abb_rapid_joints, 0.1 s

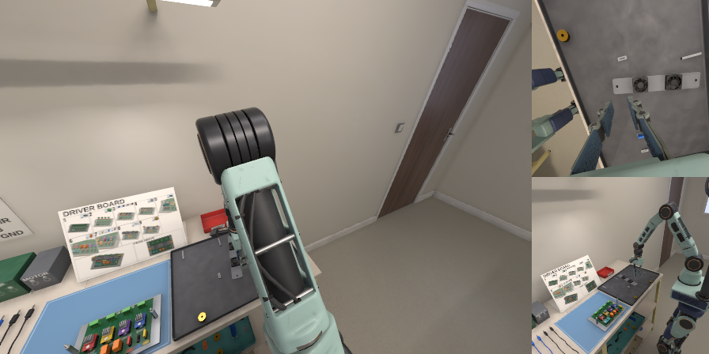R joints -11 29 -14 120 13 33 77, 444 -11 95, -1 0 -100, 100 0 -1, 32. Torso joints 441. Base. Camera 1 96 741, 78 -38 -51, -44 -90 0
MoveAbsJ [-10.7,29.4,-14.5,119.5,13.3,32.9,76.9], vmax, fine, tool0;
g_MoveTo 31.9;
Set_torso [440.6];
Set_base [0.0,0.0,0.0];

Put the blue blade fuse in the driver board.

MoveAbsJ [-3.9,31.1,-14.6,116.9,13.4,33.6,70.2], vmax, fine, tool0;
Set_base [0.1,0.1,0.0];
